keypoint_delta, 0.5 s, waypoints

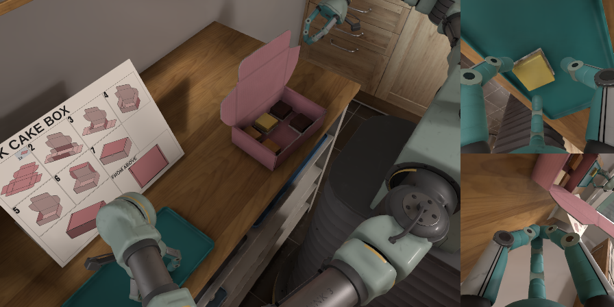R 256 672 987, -60 59 -55, -43 -81 -40, 0, tips 0 -3 146, 2 7 147, -8 4 146. L -165 777 288, 0 100 0, -74 0 67, 72, tips 0 44 147, 38 -22 146, -38 -22 146. Base. Camera 1686, 1 78 62, 100 -1 0

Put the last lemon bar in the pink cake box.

R500500500515527513486473487t500523484i472479473m529484475 L502518500497501503503501497t500500500i500500500m500500500 B500500500
